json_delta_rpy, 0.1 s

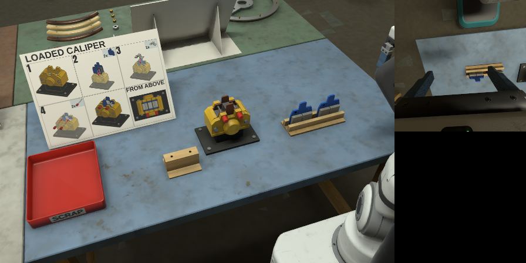R 366 -223 1093, 0 0 -100, 0 100 0, 110. Base. Camera -241 495 1661, 69 -19 -70, -30 -95 -4

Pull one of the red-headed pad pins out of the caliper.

{"arm": {"position": {"x": 0.8, "y": 0.7, "z": -0.4}}, "base": {"forward": -19.3, "left": -1.7, "turn_left": 1.9}}
